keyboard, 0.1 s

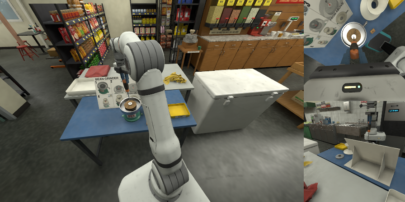R -180 391 617, 2 100 -2, 85 -3 -52, 24. Camera 1558, 0 68 73, 100 0 0

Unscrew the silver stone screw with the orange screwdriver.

> k1 e10 x10
